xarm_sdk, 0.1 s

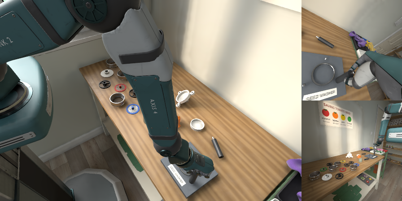R 508 -287 102, 0 0 -100, 83 -56 0, 9, tips 15 29 124, 16 62 126, 7 44 70. Camera 259 -436 718, 30 62 -72, 90 -43 0
arm.set_servo_cartesian([507.6, -286.7, 101.8, -180.0, 0.1, 55.9])
arm.set_gripper_position(80)
arm.move_thumb(15.0, 29.0, 123.9)
arm.move_index(15.6, 61.5, 125.8)
arm.move_middle(7.0, 44.4, 70.1)

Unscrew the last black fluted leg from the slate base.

arm.set_servo_cartesian([507.5, -286.5, 101.9, -180.0, 0.0, 55.9])
arm.set_gripper_position(0)
arm.move_thumb(13.0, 39.0, 121.9)
arm.move_index(17.7, 51.2, 123.5)
arm.move_middle(7.0, 44.4, 70.2)
